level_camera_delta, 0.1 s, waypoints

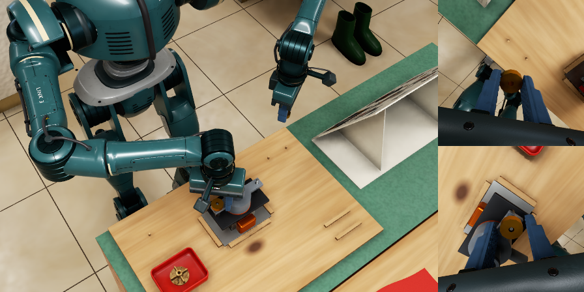R 0 970 541, 0 100 0, -99 0 13, 37. L 164 937 777, 0 100 0, -40 -1 -92, 27. Base. Camera 1103, 0 81 58, 100 0 0

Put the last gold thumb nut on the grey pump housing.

R499500500500402500500 L500500500500500500490 B500500500
